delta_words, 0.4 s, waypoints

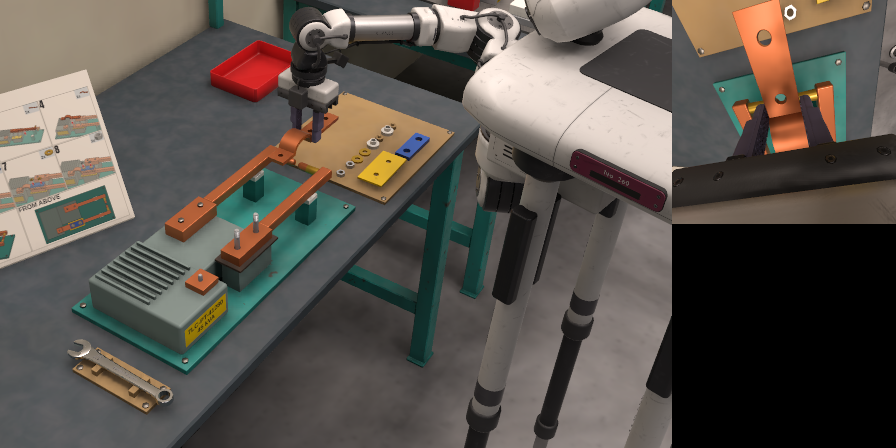R -11 1039 1556, 0 100 -1, 84 0 -54, 36. Base. Camera 2044, 3 63 77, 100 -5 0

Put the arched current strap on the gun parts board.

R right 63 down 17 away 152 tipaway 0 close 36 B500500500
